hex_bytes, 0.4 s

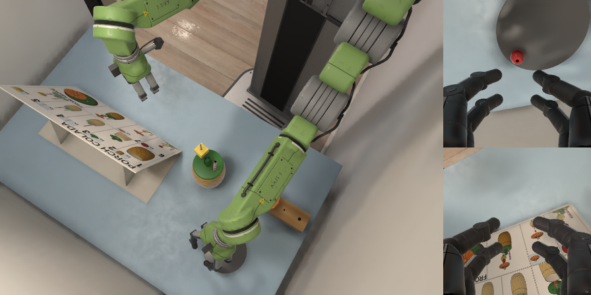R -202 841 434, 0 100 0, 60 0 -80, 40, tips 18 -28 147, 18 28 147, -18 28 147, -18 -28 147. L -24 975 6, -30 93 -22, 59 0 -81, 38, tips 18 27 146, 18 -27 147, -18 -27 146, -18 27 147. Base. Camera 1040, 2 96 29, 100 -2 0

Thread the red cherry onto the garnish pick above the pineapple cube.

800800800800800800AD78008008008008008008008008008008008008C17F19C7800800800C658007DA8018008247FE8008268008007DB807800800800
